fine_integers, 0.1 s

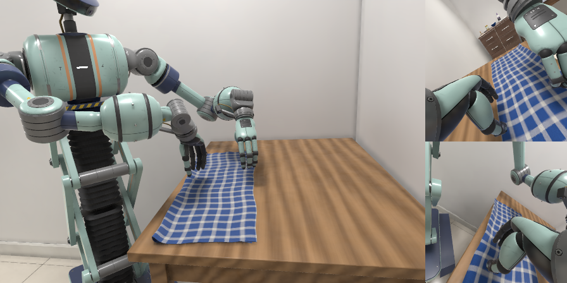R 384 219 806, 0 -1 -100, -66 75 -1, 39, tips 15 20 124, 21 74 126, 4 74 125, -12 74 121. L 466 362 815, 2 -3 -100, -85 53 -3, 54, tips 15 -12 124, 21 -81 126, 4 -81 125, -12 -81 122. Camera 1162 -198 1117, -81 52 -25, 56 83 -8
38357,21852,80575,11031,-29408,197,3934,1510,1958,12430,2139,7399,12555,358,7385,12518,-1228,7427,12139,46620,36168,81476,-15257,27429,-506,5373,1480,-1249,12425,2066,-8126,12567,397,-8118,12533,-1208,-8138,12155

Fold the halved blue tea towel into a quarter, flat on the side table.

37295,22574,79276,12556,-28782,179,3968,1501,1969,12430,2141,7381,12553,357,7426,12520,-1226,7432,12136,46963,35681,80909,-14049,28099,-354,5358,1491,-1256,12454,2060,-8074,12567,403,-8085,12529,-1206,-8155,12157
